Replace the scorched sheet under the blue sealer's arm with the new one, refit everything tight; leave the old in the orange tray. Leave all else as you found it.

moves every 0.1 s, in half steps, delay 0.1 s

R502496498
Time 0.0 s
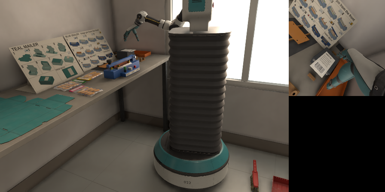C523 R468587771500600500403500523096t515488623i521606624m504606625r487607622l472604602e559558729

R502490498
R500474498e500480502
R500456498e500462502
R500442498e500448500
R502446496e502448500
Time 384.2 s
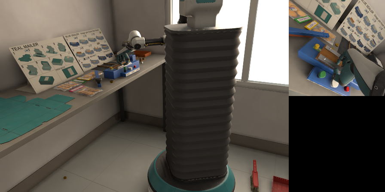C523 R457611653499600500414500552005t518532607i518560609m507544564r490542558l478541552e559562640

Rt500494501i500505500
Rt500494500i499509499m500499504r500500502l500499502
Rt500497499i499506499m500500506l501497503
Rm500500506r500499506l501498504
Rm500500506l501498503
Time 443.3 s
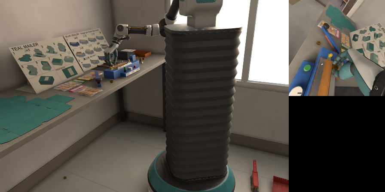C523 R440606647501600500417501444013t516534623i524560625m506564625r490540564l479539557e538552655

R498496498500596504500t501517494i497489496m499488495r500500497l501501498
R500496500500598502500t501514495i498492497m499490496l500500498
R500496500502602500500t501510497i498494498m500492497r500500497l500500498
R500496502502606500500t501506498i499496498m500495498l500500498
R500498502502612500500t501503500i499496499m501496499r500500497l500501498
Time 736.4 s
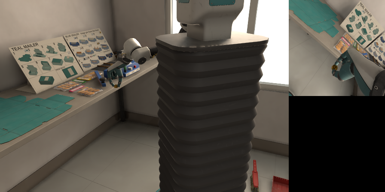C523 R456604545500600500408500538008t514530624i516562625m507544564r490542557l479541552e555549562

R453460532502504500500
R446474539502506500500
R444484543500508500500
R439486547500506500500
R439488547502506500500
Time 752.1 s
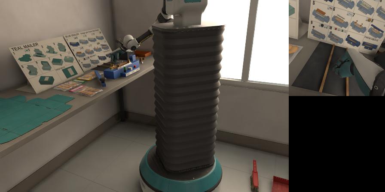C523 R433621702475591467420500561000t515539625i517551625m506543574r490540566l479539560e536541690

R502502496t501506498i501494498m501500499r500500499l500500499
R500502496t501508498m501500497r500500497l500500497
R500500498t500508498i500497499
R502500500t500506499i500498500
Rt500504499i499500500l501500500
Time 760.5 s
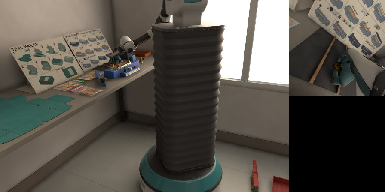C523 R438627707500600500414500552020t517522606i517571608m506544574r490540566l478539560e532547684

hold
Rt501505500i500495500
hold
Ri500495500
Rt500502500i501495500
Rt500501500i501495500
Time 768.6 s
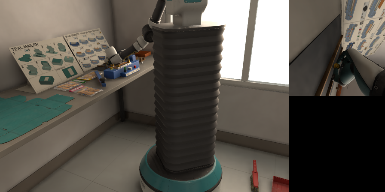C523 R434624709542563565416500554008t517530607i518562608m506544564r490542557l478541552e506558653

R515502515511500493500
R515510515
R517520514
hold
R497504506498500500500 B500500500
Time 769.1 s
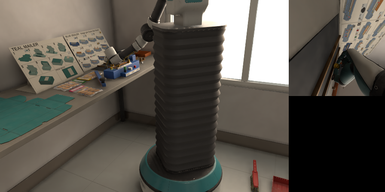C523 R433621709542559569416498554008t517530607i518562608m506544564r490542557l478541552e503557652

hold
hold
hold
hold
R503502506498500500500
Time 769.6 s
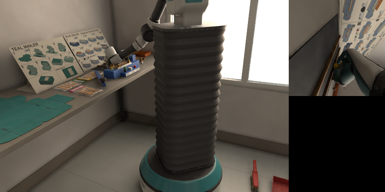C523 R433622710542560568416498554008t517530607i518562608m506544564r490542557l478541552e503557652

R507502511494500501500
R509500515490502503500
R507496511490502503500
R507494507489500505500
R510496505490500503500
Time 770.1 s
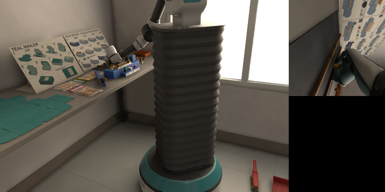C523 R434623713541565564416500555008t517530607i518562608m506544564r490542557l478541552e507557656

R508500505494500503500
R504504504
R504506502
R502504502
R502504500
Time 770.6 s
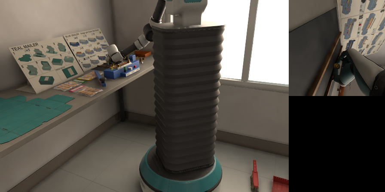C523 R435624713540568561416500554008t517530607i518562608m506544564r490542557l478541552e508557657

R502504498
hold
hold
hold
R500500498i501496498
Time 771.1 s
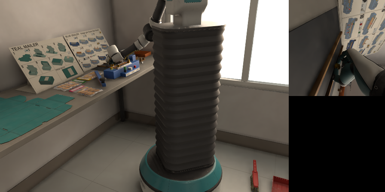C523 R435625714540568561416500554008t516530606i518562608m506544564r490542557l478541552e508557657

Rt500501500m500500501r500500501
R498500496i500497499m500500502r500499502l501500501
R499500494t501500500m500500503l501500502
R499500494m500499503r500499502
R499500494m500499503r500499502l500499502
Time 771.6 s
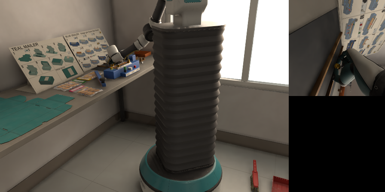C523 R435625713540568561416500554009t517529607i518562608m506544567r490542559l479541554e507557656

R499500494i500498499r500499502l500499502
R499500492m500500502r500500502
R499498492t500500499
R499498494
R499498494m500500501r500500501l500500501
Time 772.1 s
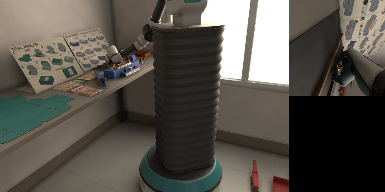C523 R434626712540568561416500554009t517529607i518562608m506543570r490541562l479540556e507557655

R499496494
R498496496
hold
hold
R500496498
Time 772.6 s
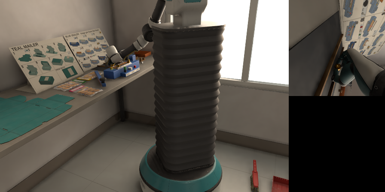C523 R433626711540568561416500554009t517529606i518562608m506543570r490541563l478540557e506557655

hold
R500496498498500502500
R500498496494500503500
R500498496492500503500
R499498494491500505500
R499498494491500505500
R500498496491500505500
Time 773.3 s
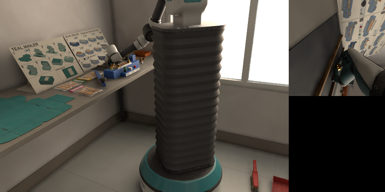C523 R433626710538573557416501554009t517529606i518562608m506543570r490541563l478540557e508557657

R498498496493500505500
R499498494496500504500
R499498494496500502500
R499500494
hold
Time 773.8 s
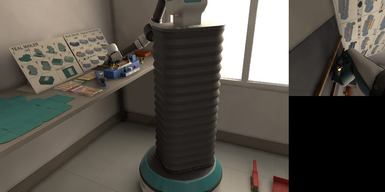C523 R432626710535577553416501554009t517529606i518562607m506543570r490541563l478540557e509557658

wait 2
Ri500499500
hold
Rt500499500i500501500
Rt500496500i500503500
Rt499494501i499506500
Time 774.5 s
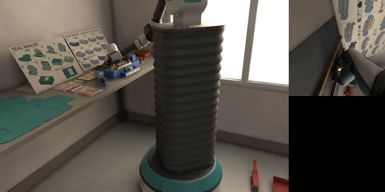C523 R432626709535577553416501554010t517528606i518562607m506543570r490541563l478540557e509557658

Rt498488502i498514500m500500502r500500501l500500501
Rt499489501i498515500r500500502l500500502
R502498498t499491499i498513500m500500503
Rt500495499i499507500r500500502
Rt501501499i500500501r500499502
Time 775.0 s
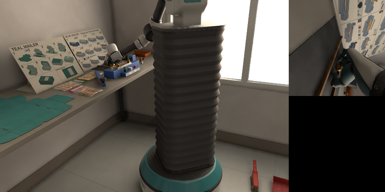C523 R432627709535577553416501554030t515516607i516579607m506543573r490541565l478540559e509557657

Rt502506499i501494500m500500499r500500499l501500499
Rt502507499i501493500m500500497r500500497l501501497
hold
Ri500497500m500500497r500500497
R502492498500500502500t500502500i500498500m500500497r500500497l500500498
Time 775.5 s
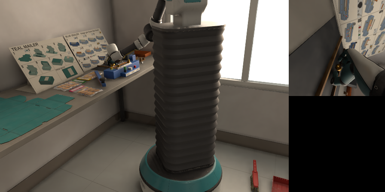C523 R432626709535577553416501554022t516522606i517574607m506543571r490541563l479540556e509558657

R502484498498500504500i500498500m500500497l500500498
R500474500496500504500t500497501i500502501m500500505r500500502l500498503
R500470500494500503500l500499505
R502474500489500507500t500497500
R504480502483500510500r500500502
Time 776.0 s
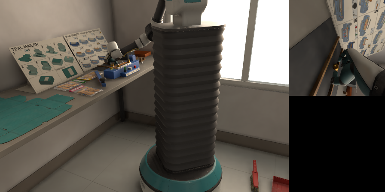C523 R432623709533580550416501554023t516520607i517574608m506543574r490541563l478539558e513557662

R505484507474500516500r500500502
R507488507468500521500
R509488509464500525500
R509488509462500525500r500500501
R509488509460500524500
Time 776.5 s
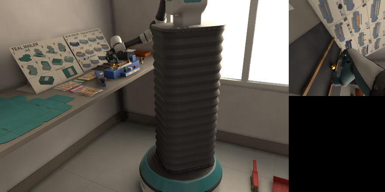C523 R433620710518594529416500554024t516520606i517574608m506543575r490541565l478540560e524551677

R507490507462500523500
R508492505468500519500
R506494505476500516500
R504494502485500511500
hold
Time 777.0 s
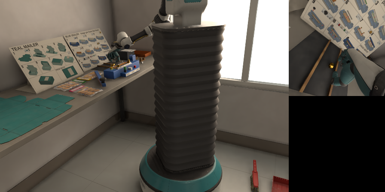C523 R434619711502600502416500554024t516520606i517574608m506543575r490541566l478540560e530542689

hold
hold
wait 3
Rt500504500i500495500
hold
Ri500495500
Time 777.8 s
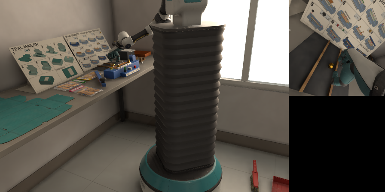C523 R434619711501600501416500554019t516523606i517571608m506543575r490541566l478540560e530541689

Rt501503500i501495500
Ri501495500
Rt501502500i501495500
Rt500502500i500495500
Rt500503500i500495500
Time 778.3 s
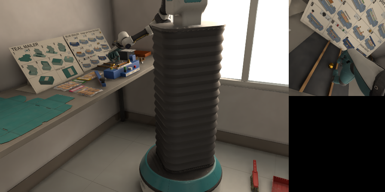C523 R434619711501600501416500554012t517526606i518564608m506543575r490541566l478540560e530541689

Rt500503500i500495500
Rt500504500i501495500
Rt500504500i501495500
Rt500504500i501495500
Rt500504500i500495500
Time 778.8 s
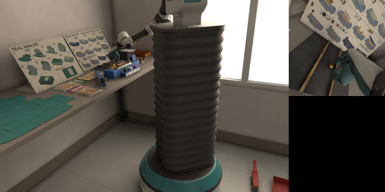C523 R434619711501600501416500554003t517532606i519557608m506543575r490541566l478540560e530541689

Rt500504500i500495500
Rt500504500i500496500
Rt500504500
Rt500504500i500498499
hold
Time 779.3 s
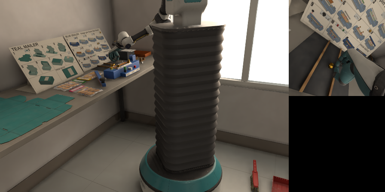C523 R434619711501600501416500554000t517538607i519552608m506543574r490541566l478540560e530541689

R502502500500502500500t500504500
R504508504500506500500t500505500
R505514507500508500500t500502499i500498499m500500499
R504514502t501503497i501495497m500500497r500500497l501500498
R500512498t501503497
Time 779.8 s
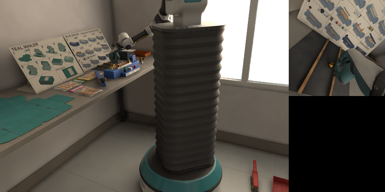C523 R435622712501600500418500557000t517540607i519551608m506543573r490541566l478540559e530543687

R500512498m500500497r500500497l501500497
R498510496m500500497r500500497l500500497
R497504494m500500497r500500497
R495498491m500500497r500500497l500500498
R495496491m500500497r500500497l500501498
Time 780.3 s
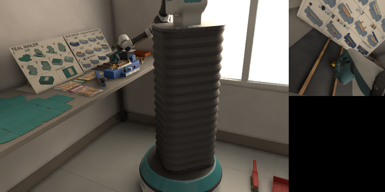C523 R435624712501600501418500557000t517540606i519551607m507543569r490540561l479540555e529545685

R495496489m500500497r500501498l500501498
R493496489m500500497r500501498l500501498
R493498489500502500500m500501498l500501498
R495496489r499501499
R495496489m500501499
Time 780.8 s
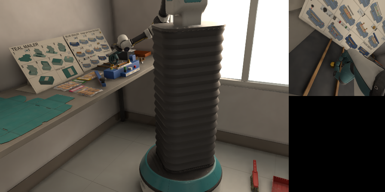C523 R433625710501600500418500558000t517540606i519551607m507544565r490541558l478541552e528547683

R495494489
R495494491
R495494491
R493494489
R493494489
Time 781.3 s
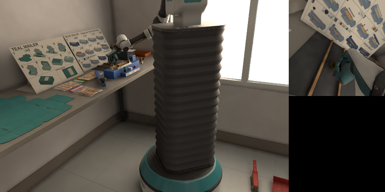C523 R432624708501600501418500558000t517540606i519551607m507545564r490542558l478541552e527547682

R497490492
R500484496
R502474498
R500466498
R500464500
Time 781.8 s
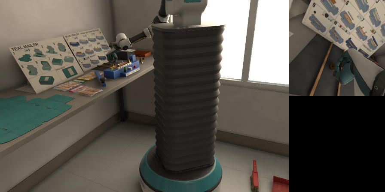C523 R431620707501600501418500558000t517540606i519551607m507545564r490542558l478541552e528545685

R500466498
R500474498
hold
hold
hold
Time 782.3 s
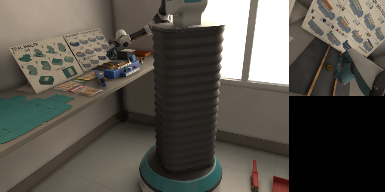C523 R431615707501600501418500558000t517540606i519551607m507545564r490542558l478541552e529542688

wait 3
B497502495
B487507481
B477514464
B471518455
B472517458
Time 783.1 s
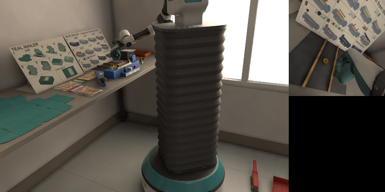C523 R447616713501600500423501564000t517540606i519551607m507545564r490542558l478541552e549542687

B481512472
hold
hold
R482506502
hold
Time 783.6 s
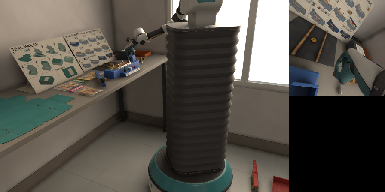C523 R464615717501600500428500569000t517540606i519551607m507545564r490542558l478541552e557543684

hold
hold
hold
hold
hold
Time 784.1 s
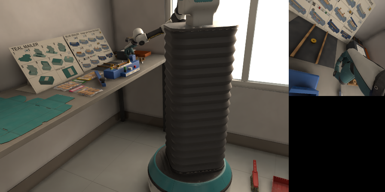C523 R465614717501600501427500569000t517540606i519551607m507545564r490542558l478541552e558542685

hold
Rt501501501i500499501m500499502
Rt501490512i498515514m499498518r500500501
Rt499470519i499535520m498516547r500500502l501500501
Rt498458516i502548514m498545557r500499506l500500503
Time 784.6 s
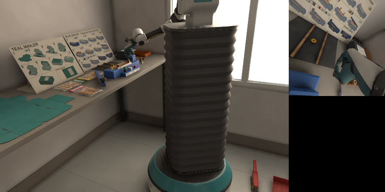C523 R464615717501600500427500569000t518535613i518558617m506542574r490542558l478541552e558542685

Rt497462507i506537504m500558541r500500505l500499503
Rt499476499m501543516r500499503l501498506
Rt499487497i504509498m502521501r500500502l501498504
R500496498m501512499r500500502
Rr500500502l500500502
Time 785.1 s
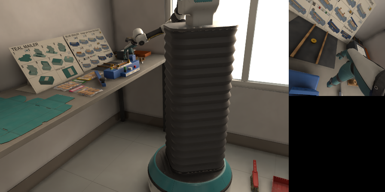C523 R464615717501600500427500569096t515490624i523603625m506600625r490541564l479539558e558542685

Rm500505500
R498480498r500499501l500500501
R496462498t500503501i500496501m500495500
R485452493500496500500t500512501i500484501m500487500
R471456487500492500500
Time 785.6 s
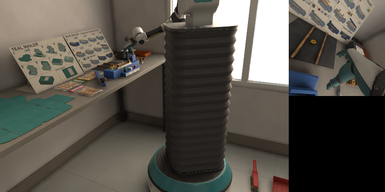C523 R464610717501600501427500569096t515489623i524603625m506604625r490540566l478539560e559538688

R455468482500488500500t500513500i500488500m500487500
R444482477500486500500t500511500i500489500m500488500
R428492471500482500500t500513500i500488500m500488500
R415496466500480500500t500513500i500488500m500488500
R411498464500478500500t500512500i500494500m500488500
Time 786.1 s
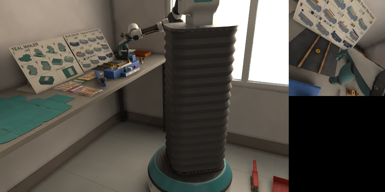C523 R450605712501600500420500559057t515509624i524580625m506583625r490540566l478539560e547545681

R417498466500480500500t500509500i500495500m500495500
R430502473500482500500t500503500i500496500m500495500
R444506477500486502500t500502500m500498500
R459522482502490502500t500501500
R473534487502492500500
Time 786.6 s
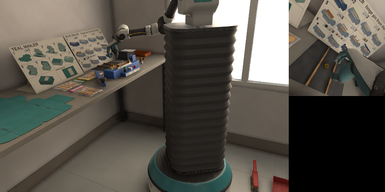C523 R432607706501600500411501546039t515519624i524573625m506573625r490540566l478539560e529549670

R487536493t500503500i500498500m500499500
R496528496t500501500i499500500m500500501
R502516496i500501500m500500501
Ri500501500m500501500
Rm500500499
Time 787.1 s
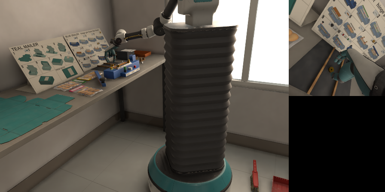C523 R429615704501600500410501544037t515521624i524573625m506573626r490540566l478539560e525550665

hold
hold
hold
hold
R502496500
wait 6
R506508497
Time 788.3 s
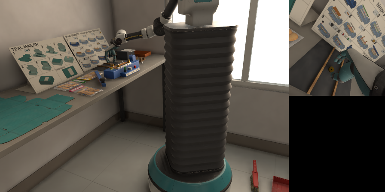C523 R429615705501600500410501544037t515521624i524573625m506573625r490540566l478539560e525550666

R508522497
R509530495
R504524496
R502520496
R502514498
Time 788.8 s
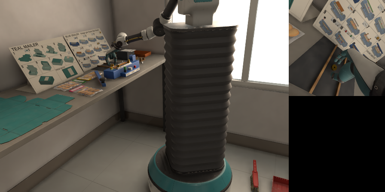C523 R430621704501600500410501544037t515521624i524573625m506573625r490540566l478539560e523550663

R502506498
hold
hold
Rt500505500i500495500m500496500
hold
Ri500495500m500496500
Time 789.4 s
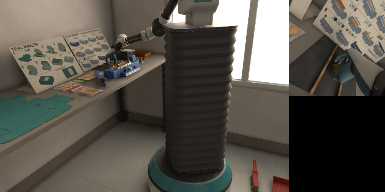C523 R430622704501600500410501544031t515524624i524569626m506570625r490540566l478539560e523550663

Rt500504500i500495500m500496500
Rt500504500i500495500m500496500
Rt500504500i500495500m500496500
Rt500504500i500494500m500496500
Rt500504500i500494500m500496500
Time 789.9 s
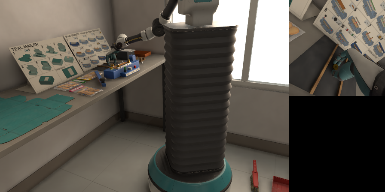C523 R430622704501600500410501544019t515529624i524562626m506565625r490540566l478539560e523550663

Rt500504500i500494500m500496500
Rt500500499i500498499m500501500
Rt500505498i499497498m500499499
Rt501510497i499496498m500497498r500500497l501500497
Rt501513497i499494498m500495498
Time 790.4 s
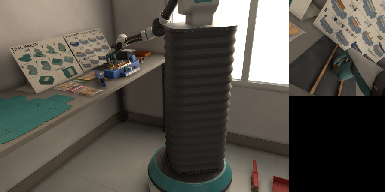C523 R430622704501600500410501544016t515531624i524560625m506563625r490540565l479539559e523550663

Rt501511497r500500497
Rr500500497l501500497
R502492498
R502488498r500500497
R502482498i498494498r500501497l500500498
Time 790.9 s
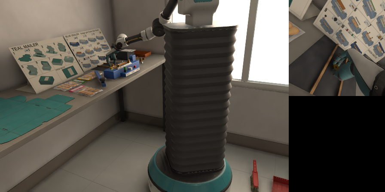C523 R430622704501600500410501544014t515532624i524559625m506563625r490540561l479539555e523550663

R502476498
R502466498r500501497l500500498
R502458498
R502462498
R502470498r500501499l500501499
